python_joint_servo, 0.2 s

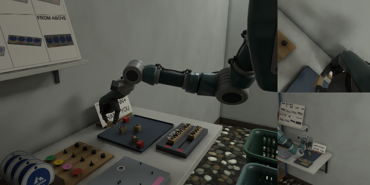R joints 20 35 -21 93 28 -65 18, 586 -239 65, 0 0 -100, 100 5 0, 10, tips 15 29 124, 15 63 125, 7 44 63, -10 41 57, -21 41 51. Torso joints 779. Base. Camera 87 390 412, 49 -83 -29, -87 -50 -3
arm.servo_j([0.357, 0.604, -0.373, 1.631, 0.488, -1.130, 0.317])
arm.gripper.move(0.010)
arm.move_thumb(0.015, 0.029, 0.124)
arm.move_index(0.015, 0.063, 0.125)
arm.move_middle(0.007, 0.044, 0.063)
arm.move_ring(-0.010, 0.041, 0.057)
arm.move_little(-0.021, 0.041, 0.051)
torso.move(0.779)
base.move(0.000, 0.000, 0.000)

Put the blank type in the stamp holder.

arm.servo_j([0.257, 0.653, -0.336, 1.737, 0.485, -1.134, 0.358])
arm.gripper.move(0.000)
arm.move_thumb(0.016, 0.038, 0.122)
arm.move_index(0.016, 0.054, 0.123)
arm.move_middle(0.007, 0.045, 0.063)
arm.move_ring(-0.011, 0.042, 0.056)
